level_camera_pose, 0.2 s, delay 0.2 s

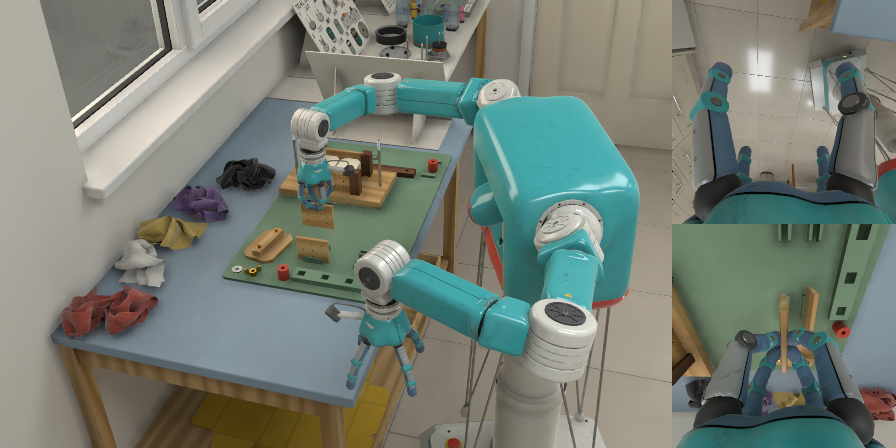R -109 1077 1650, 0 100 0, -90 0 -44, 9, tips 0 -11 122, 11 0 122, 0 11 123, -11 0 123. L 28 1007 1024, 0 100 0, -54 0 84, 126, tips 0 73 123, 73 0 123, 0 -73 123, -73 0 123. Base. Camera 1224, -3 57 82, 100 6 0
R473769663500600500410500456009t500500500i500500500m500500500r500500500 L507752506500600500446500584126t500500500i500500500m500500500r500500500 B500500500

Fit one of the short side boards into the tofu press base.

R472762669500600500407500464000t500513492i480500487m500480487r521500487
